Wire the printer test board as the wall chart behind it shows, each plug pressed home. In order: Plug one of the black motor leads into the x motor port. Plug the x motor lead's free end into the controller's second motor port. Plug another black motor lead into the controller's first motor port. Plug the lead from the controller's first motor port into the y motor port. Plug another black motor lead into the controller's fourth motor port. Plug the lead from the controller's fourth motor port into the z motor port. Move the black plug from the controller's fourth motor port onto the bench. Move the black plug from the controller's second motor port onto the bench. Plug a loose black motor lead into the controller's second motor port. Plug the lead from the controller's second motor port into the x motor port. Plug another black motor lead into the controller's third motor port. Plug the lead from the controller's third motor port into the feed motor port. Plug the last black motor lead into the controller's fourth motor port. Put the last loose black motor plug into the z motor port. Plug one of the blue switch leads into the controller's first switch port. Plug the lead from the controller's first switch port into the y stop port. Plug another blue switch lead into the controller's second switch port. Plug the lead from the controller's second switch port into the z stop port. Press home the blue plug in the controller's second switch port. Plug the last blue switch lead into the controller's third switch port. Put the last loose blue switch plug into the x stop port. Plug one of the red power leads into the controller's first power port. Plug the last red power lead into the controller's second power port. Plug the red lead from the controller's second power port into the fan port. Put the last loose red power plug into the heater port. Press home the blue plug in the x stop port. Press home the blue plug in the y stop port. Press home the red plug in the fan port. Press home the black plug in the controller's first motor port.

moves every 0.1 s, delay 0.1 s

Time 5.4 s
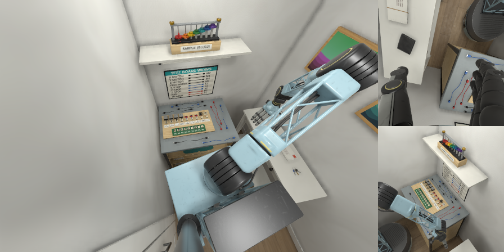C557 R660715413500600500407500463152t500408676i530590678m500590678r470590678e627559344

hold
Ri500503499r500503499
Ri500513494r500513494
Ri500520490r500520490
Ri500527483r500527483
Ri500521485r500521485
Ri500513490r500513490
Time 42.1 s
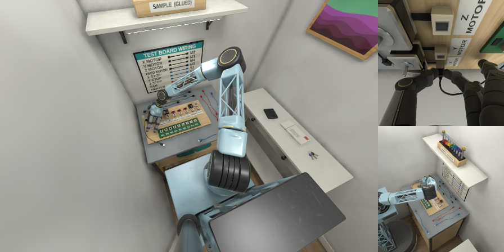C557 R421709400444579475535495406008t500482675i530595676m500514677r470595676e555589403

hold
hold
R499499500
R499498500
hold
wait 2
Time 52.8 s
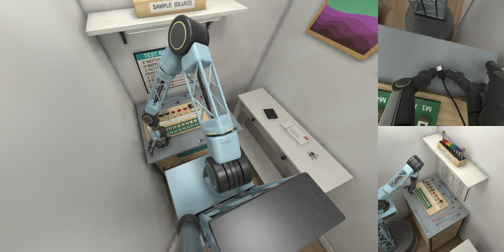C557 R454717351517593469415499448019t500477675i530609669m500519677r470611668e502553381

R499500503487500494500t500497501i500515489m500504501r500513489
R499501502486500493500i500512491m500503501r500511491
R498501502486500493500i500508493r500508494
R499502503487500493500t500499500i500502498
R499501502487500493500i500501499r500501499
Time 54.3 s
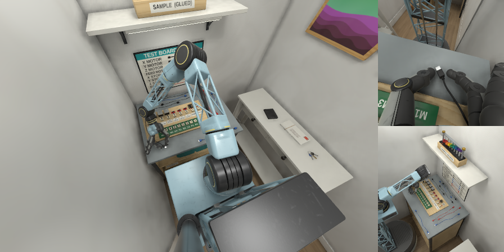C557 R453717352536573441417495444026t500474676i530622659m500523678r470625657e504578395

R497500499503488502500
R498501499503487502500
R498502499503487501500
R498502499502488501500
R499503500502489501500
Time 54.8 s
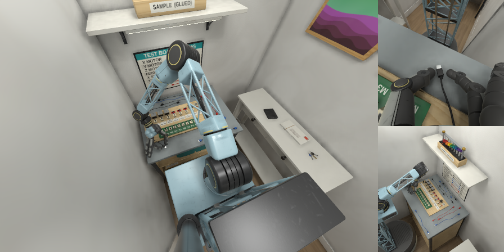C557 R452718352545576453432496427025t500475676i530622659m500523678r470625657e496576392

R499503500502491502500
R499504501501494502500
R499504501501496501500
R499504501500498501500
Rt500498501
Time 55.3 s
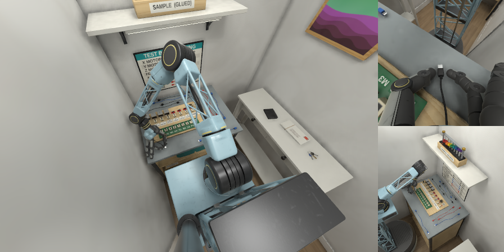C557 R452718351550577461441498419024t500476675i530622659m500523678r470625657e490575389

Rt500498501
hold
Rt500497502
hold
Rt500500501i500503498m500497500
Rt500504500m500495500
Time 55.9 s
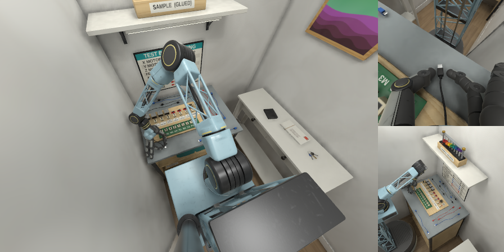C557 R452718352550577461441498419024t500476676i530622659m500523678r470625657e490575389

R499503500m500495500
Rt500504500m500495500
Rt500505500m500495500
Rm500495500
Rt500505500m500495500
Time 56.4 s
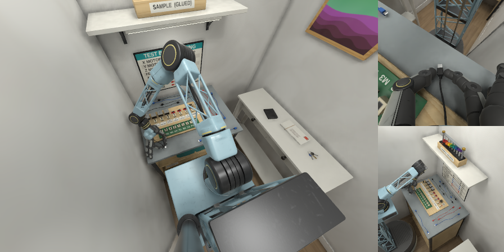C557 R452718352550578461441498419015t500478676i530625657m500516678r470625657e490575389

R500501498t500503500m500499500
R500499499t500506497i500498502m500492496r500498502e506501503
R501495500t500512495i500493506m500482492r500495505
R503489503t500514494i500493506m500479490r500493506
R503484504t500507497i500492506m500488495r500492506
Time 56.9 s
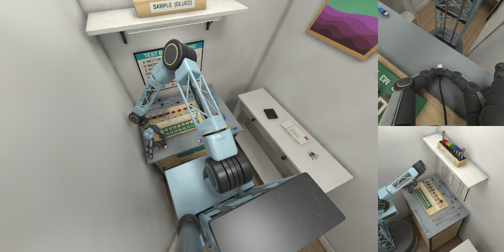C557 R453715352549578461441497419010t500480675i530619661m500513678r470621661e493573389

R503483505t500506498i500492506m500489496r500492506
R503487505i500492506r500492506
R503492504i500492505r500492505
R501496502i500492505m500489495r500492505
Ri500492505r500492505
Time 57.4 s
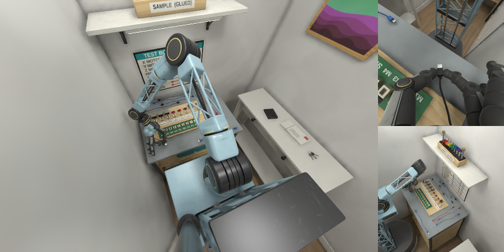C557 R454710354549578461441497419010t500480675i530608669m500514678r470609669e496569388

Ri500492505r500492505
Ri500493504r500492504
R501499501500500501500
R503495503501498503500r500496502
R507490505501496507500i500498501r500496501
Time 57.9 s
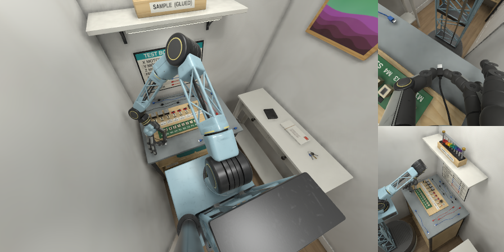C557 R454709354548579462442496419010t500480675i530599675m500513678r470597675e497567388

R510484508502495511500
R511481511502494514500t500507497m500488495
R511481512502493515500
R510483512502493515500t500508497m500487494
R510485513502493515500t500510497m500484493r500501500
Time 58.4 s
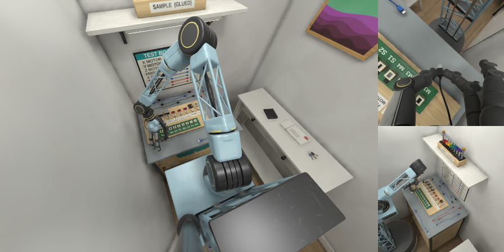C557 R459701360532590469454487412010t500480675i530597676m500513678r470594676e515553385

R510488512501493514500t500512496m500481492e541484496
R508491511501493514500t500513495m500479490
R506494510502493515500t500515494m500476489
R505496510502493515500t500516494m500475488
R504498510502493515500t500514495i500499500m500478490r500499501
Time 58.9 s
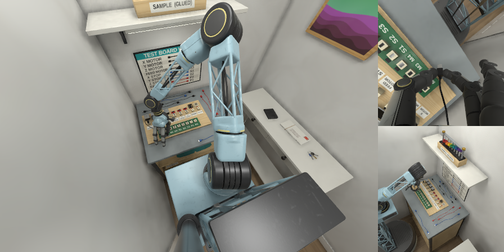C557 R462696366511596475470479407009t500480675i530597676m500513677r470595676e534546383

R503499511502493515500t500515494m500476488
R503499512502493515500i500499500
R502499512502493515500i500498500
R501500514502493515500
R500500513502493515500
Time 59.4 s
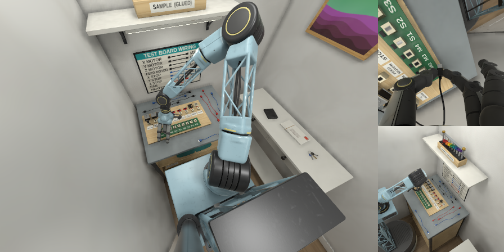C557 R462696371491597478486477404009t500481675i530594676m500513677r470594677e549547383

R499500512502493515500
R499500512502493516500
R498500512502493516500
R499500511502493515500
R498501510502493515500
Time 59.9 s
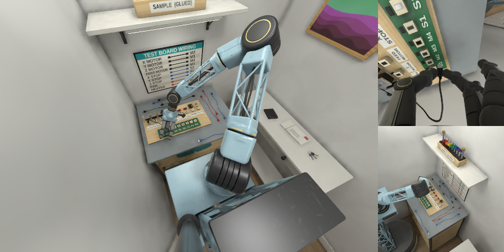C557 R461696378468593479505479402009t500481675i530594676m500513677r470594677e569556385

R497502509502493515500
R497505509502493515500
R497509508502493516500
R498513506502493515500
R500515504501495512500
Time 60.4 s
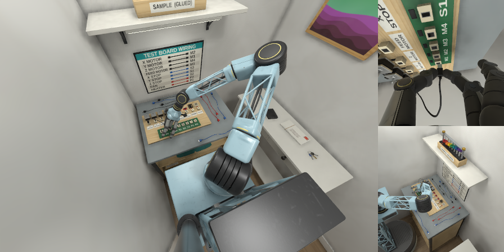C557 R459698382448582476523487404009t500481675i530594676m500513677r470594677e591577388

R499514501501496508500
R499514500
R500511500500500502500
Rt500512496i500500501m500481491
Rt500506498i500499501m500488495r500499500
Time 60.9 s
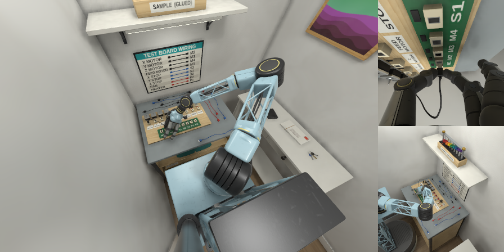C557 R459705383441577474529490405009t500481675i530594676m500513677r470594677e600594389

R500500500m500489495
Ri500499500
Ri500501500r500501499
hold
hold
R500501501501499500500
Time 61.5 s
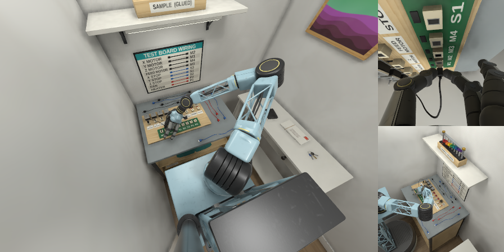C557 R459705383441577475528490405010t500480676i530595677m500513678r470594676e600594389

R500501501502498499500
R500501501
R499501500
R500502500
R500502500
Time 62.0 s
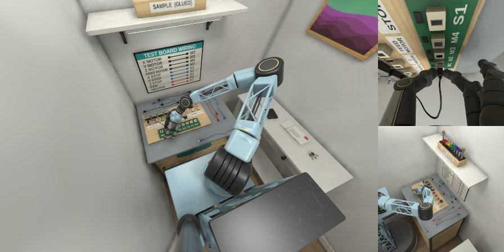C557 R459705383442578475530492405010t500480676i530595677m500513678r470594676e599594390

R500503500
R500503500
R499503500e503508501
R499503500
Rt500507497m500487495
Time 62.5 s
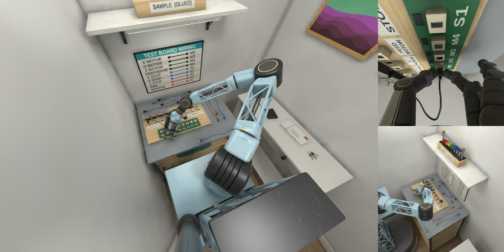C557 R459707383442577475530492405010t500480676i530595677m500513677r470594676e599596390

Rt500509497m500485494r500501500
Rt500511496m500482492
Rt500512495m500480491
R500501500500499500500t500516493i500501499m500474487
R500502500501498500500t500522490m500466481
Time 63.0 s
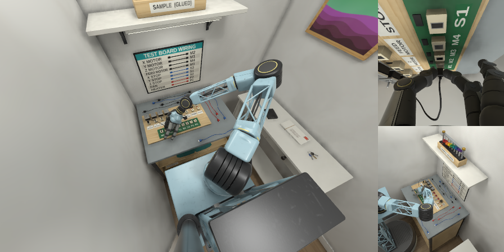C557 R459707383442578475530492405009t500481675i530595677m500513677r470595676e599597390

R500503500501498501500i500500499
R500504499m500465481
R500504500501499500500
R499505500
R499506500
